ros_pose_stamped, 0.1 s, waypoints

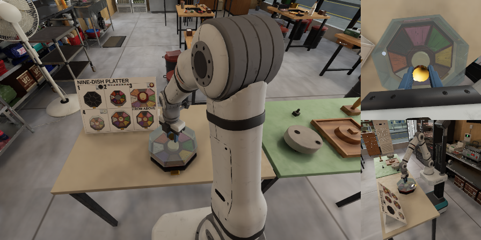R 464 111 915, 0 0 -100, -74 -67 0, 33. Base. Camera 4 139 1486, 70 -10 -70, -14 -99 0
pose: {position: {x: 0.4641, y: 0.1110, z: 0.9154}, orientation: {x: -0.914, y: 0.405, z: 0.000, w: 0.000}}
gripper: {position: 0.0332}
base: {forward: 0.0000, left: 0.0000, turn_left: 0.000}

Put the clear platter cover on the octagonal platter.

pose: {position: {x: 0.4650, y: 0.1109, z: 0.9113}, orientation: {x: -0.913, y: 0.409, z: -0.001, w: 0.001}}
gripper: {position: 0.0252}
base: {forward: 0.0001, left: 0.0000, turn_left: 0.000}
